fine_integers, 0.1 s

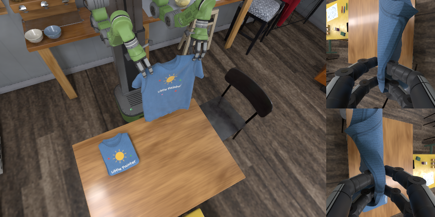R 549 -110 494, 43 25 -87, 90 0 44, 0, tips 18 -3 146, 18 10 149, -18 7 148, -18 -8 148. L 549 174 494, 43 -25 -87, -90 0 -44, 0, tips 19 5 147, 18 -10 149, -18 -9 147, -18 5 147. Base. Camera 1115 -345 1205, -43 27 -86, 44 90 6
54935,-10978,49432,19920,21115,7395,0,1777,-266,14637,1842,1022,14891,-1842,713,14777,-1842,-757,14808,54945,17402,49409,-19940,21090,-7342,0,1902,499,14743,1842,-984,14856,-1842,-866,14727,-1842,474,14726,0,0,0

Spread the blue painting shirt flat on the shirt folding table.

52612,-11091,48785,19930,21121,7381,0,1833,2474,12841,1842,-3338,11867,-1842,-3373,11863,-1842,3316,11918,52649,17393,48809,-19882,21033,-7445,37,1863,-2433,12891,1842,3352,11937,-1842,3071,12036,-1842,-3337,11865,-8,-2,1
